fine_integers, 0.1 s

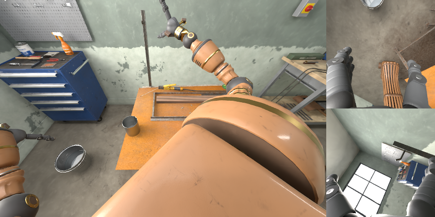R 681 -606 603, 94 6 32, 32 -37 -87, 126, tips 0 -102 125, 23 102 129, 0 102 129, -23 102 129. L 699 237 192, 0 0 -100, 0 -100 0, 126, tips 0 76 145, 23 -74 147, 0 -74 147, -23 -74 147. Camera 106 -57 711, 47 -48 -74, -71 -70 0
68146,-60572,60304,-12108,7540,-16251,12610,0,-10246,12498,2303,10231,12863,0,10231,12863,-2303,10231,12863,69895,23675,19219,-31413,4,5,12610,0,7576,14485,2303,-7410,14652,0,-7410,14652,-2303,-7410,14652

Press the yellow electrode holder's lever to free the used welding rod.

68530,-68062,56376,-9704,10174,-17047,12610,0,-10269,12474,2303,10284,12846,0,10284,12846,-2303,10284,12846,69894,23679,19217,-31410,4,6,12610,0,7576,14485,2303,-7410,14652,0,-7410,14652,-2303,-7410,14652
